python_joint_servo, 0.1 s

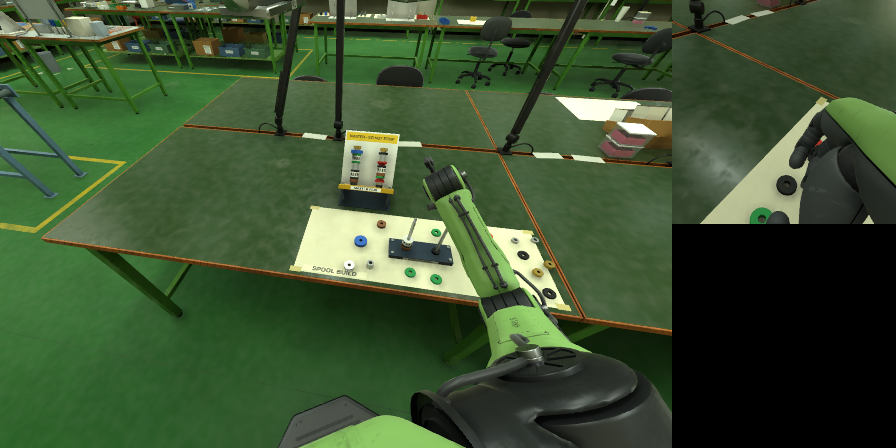R joints 21 40 98 -101 100, 527 -497 149, 40 -6 -91, -18 -98 -2, 26, tips 17 19 106, 16 75 107, 6 43 74, -10 40 66. Torso joints 649. Base. Head -18 48. Camera 125 -25 663, 64 -21 -74, -31 -95 0
arm.servo_j([0.359, 0.691, 1.702, -1.763, 1.742])
arm.gripper.move(0.026)
arm.move_thumb(0.017, 0.019, 0.106)
arm.move_index(0.016, 0.075, 0.107)
arm.move_middle(0.006, 0.043, 0.074)
arm.move_ring(-0.010, 0.040, 0.066)
torso.move(0.649)
base.move(0.000, 0.000, 0.000)
head.move(-0.316, 0.836)

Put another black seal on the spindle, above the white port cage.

arm.servo_j([0.379, 0.736, 1.544, -1.716, 1.841])
arm.move_thumb(0.016, 0.018, 0.106)
arm.move_middle(0.006, 0.044, 0.073)
arm.move_ring(-0.010, 0.041, 0.065)
head.move(-0.314, 0.834)
